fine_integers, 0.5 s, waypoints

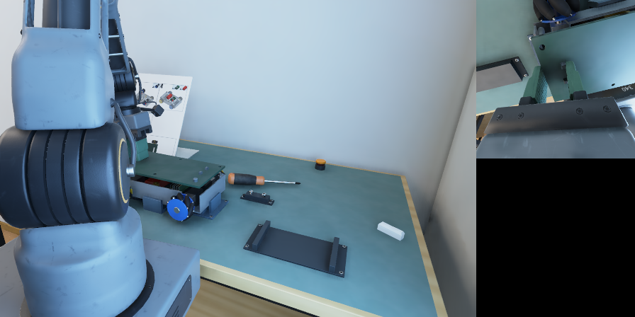R 428 171 96, -2 -15 -99, -12 -98 15, 32. Base. Camera -190 -256 362, 91 23 -35, 26 -97 3
42822,17092,9629,29813,-1841,-156,3229,0,0,0

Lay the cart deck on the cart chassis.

42796,16964,9312,29748,-1836,-74,0,21,0,1
